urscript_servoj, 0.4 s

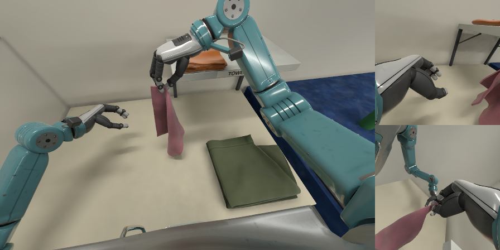R joints 70 14 -34 91 95 -89 -34, 451 9 344, -6 35 -94, -16 92 35, 0, tips 14 44 123, 22 56 125, 4 50 123. L joints 15 38 -8 120 54 -57 51, 494 181 181, 13 -75 -65, -99 -13 -5, 36, tips 15 -21 124, 21 -72 125, 4 -72 125. Torso joints 321. Base. Head -8 52. Camera 138 -10 569, 61 -8 -79, -14 -99 0
servoj([1.2215, 0.2395, -0.5863, 1.5911, 1.6601, -1.5590, -0.5958]) # right
rq_move(255) # right
set_thumb([0.014, 0.044, 0.123]) # right
set_index([0.022, 0.056, 0.125]) # right
set_middle([0.004, 0.050, 0.123]) # right
servoj([0.2667, 0.6631, -0.1449, 2.1014, 0.9375, -0.9911, 0.8823]) # left
rq_move(160) # left
set_thumb([0.015, -0.021, 0.124]) # left
set_index([0.021, -0.072, 0.125]) # left
set_middle([0.004, -0.072, 0.125]) # left
set_torso([0.321])
set_base([0.000, 0.000, 0.0000])
set_head([-0.1385, 0.9089])

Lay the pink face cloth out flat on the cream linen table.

set_thumb([0.017, 0.057, 0.117]) # right
set_index([0.020, 0.043, 0.120]) # right
set_middle([0.004, 0.048, 0.122]) # right
servoj([0.0616, 0.5202, -0.1072, 2.2196, 0.7477, -0.8905, 1.0232]) # left
set_thumb([0.015, -0.022, 0.124]) # left
